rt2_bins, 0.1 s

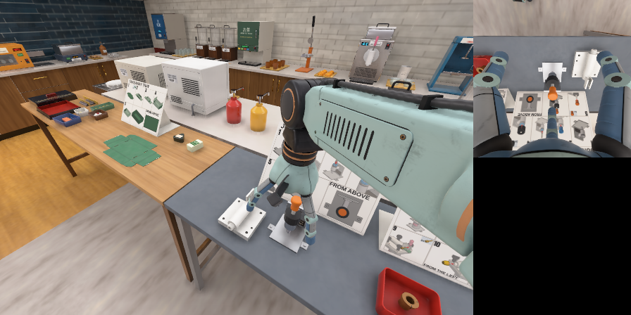R 329 390 262, 1 1 -100, 36 93 1, 142, tips 0 -81 147, 71 41 146, -71 41 147. Base. Camera 39 270 622, 58 56 -59, 69 -72 0

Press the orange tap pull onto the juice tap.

0 121 127 129 128 128 128 0 128 130 128 128 128 128 128 128 128 128 128 128
